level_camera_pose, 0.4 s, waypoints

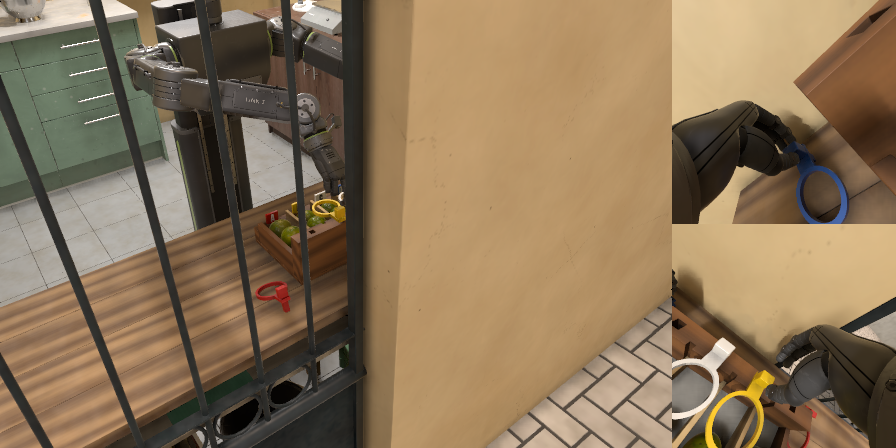R -12 653 1039, 0 100 0, 59 0 -81, 31, tips 13 17 104, 20 61 105, 6 61 106, -8 34 56, -18 33 50. L 214 781 1129, 22 93 -30, -55 37 75, 9, tips 13 -27 104, 21 -49 105, 6 -49 105, -9 -35 47, -18 -35 43. Base. Camera 841, -2 57 82, 100 3 0
R497663510500600500559500419031t500500500i500500500m500500500r500500500l500500500 L554695532522593470445537575009t500500500i500500500m500500500r500500500l500500500 B500500500

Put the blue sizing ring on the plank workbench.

Rt500499500 L554696532521593470445536575000t502485495i498508497m499507497 B501501500
